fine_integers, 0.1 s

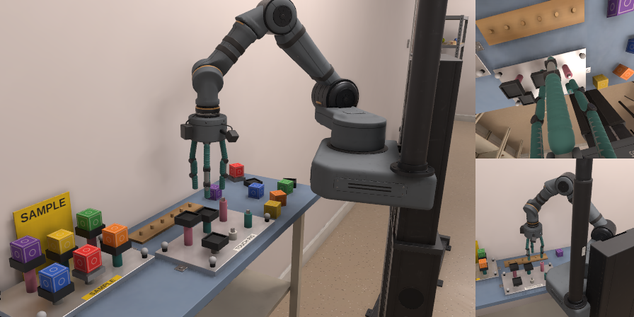R 439 86 122, 1 0 -100, 29 -96 0, 70. Base. Camera 46 1133 543, 27 -92 -29, -96 -28 0
43911,8604,12165,-31049,-4591,-138,7018,0,0,0

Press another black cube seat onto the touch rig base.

43219,3370,12565,-31074,-4629,-55,7021,3,7,1
